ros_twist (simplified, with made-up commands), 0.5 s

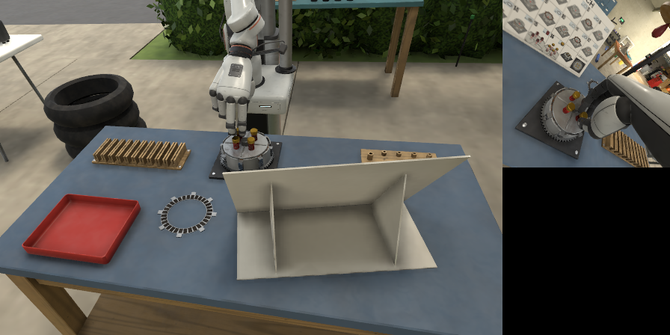R 503 86 102, 6 -11 -99, 100 -2 6, 9, tips 22 52 176, 34 82 177, 9 82 177, -15 61 79, -31 60 72. Base. Camera 1304 316 636, -75 -19 -64, -19 98 -7

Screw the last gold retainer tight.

twist: {linear: {x: 0.002, y: 0.001, z: 0.000}, angular: {x: -0.02, y: -0.01, z: -0.89}}
gripper: {position: 0.000}
thumb: {thumb_x: 0.000, thumb_y: 0.000, thumb_z: 0.000}
index: {index_x: 0.000, index_y: 0.000, index_z: 0.000}
middle: {middle_x: 0.000, middle_y: 0.000, middle_z: 0.000}
ring: {ring_x: 0.000, ring_y: 0.000, ring_z: 0.000}
little: {little_x: 0.000, little_y: 0.000, little_z: 0.000}
cmd_vel: {linear: {x: 0.000, y: 0.000}, angular: {z: 0.000}}
